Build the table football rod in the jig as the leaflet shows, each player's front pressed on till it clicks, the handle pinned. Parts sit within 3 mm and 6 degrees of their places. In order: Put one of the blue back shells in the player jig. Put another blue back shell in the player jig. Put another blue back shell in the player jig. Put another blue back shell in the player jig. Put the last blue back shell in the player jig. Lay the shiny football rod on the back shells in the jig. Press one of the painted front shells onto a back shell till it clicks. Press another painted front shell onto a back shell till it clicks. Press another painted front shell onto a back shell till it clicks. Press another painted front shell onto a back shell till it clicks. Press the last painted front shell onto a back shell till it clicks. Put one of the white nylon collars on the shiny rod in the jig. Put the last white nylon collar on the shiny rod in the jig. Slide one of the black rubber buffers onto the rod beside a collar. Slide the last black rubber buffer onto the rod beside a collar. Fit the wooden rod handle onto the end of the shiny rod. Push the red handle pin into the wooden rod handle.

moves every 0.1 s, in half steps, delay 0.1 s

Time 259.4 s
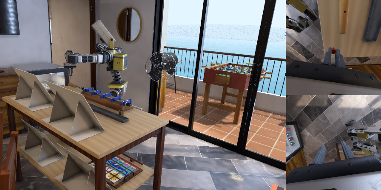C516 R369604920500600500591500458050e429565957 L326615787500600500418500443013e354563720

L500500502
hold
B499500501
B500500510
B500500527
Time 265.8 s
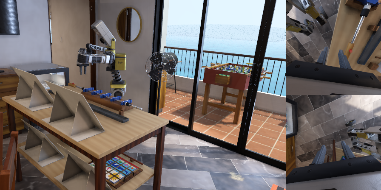C516 R346604900500600500599500484050e394565952 L361607777500600499436499423034e379558708

L504498502
hold
hold
hold
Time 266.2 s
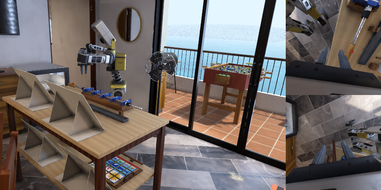C516 R346604900500600500599500484050e394565952 L362607777500600499436499423034e379558708

hold
hold
hold
hold
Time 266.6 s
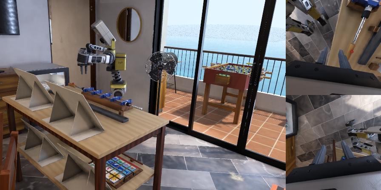C516 R346604900500600500599500484050e394565952 L362607777500600499436500423034e379558708

done
